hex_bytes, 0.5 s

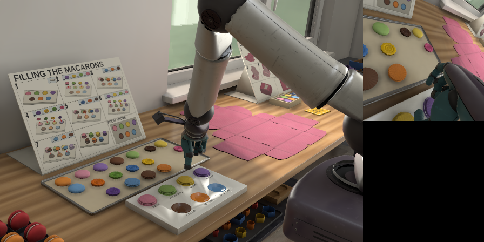R 53 552 1143, 0 100 0, 0 0 100, 31, tips 16 15 108, 16 79 108, 6 44 72, -10 41 63, -21 39 58. Camera 599, 2 34 94, 100 -7 0

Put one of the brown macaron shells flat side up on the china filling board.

C1477C8DE800800801AB48008008008008008008008008008007F3813800800800
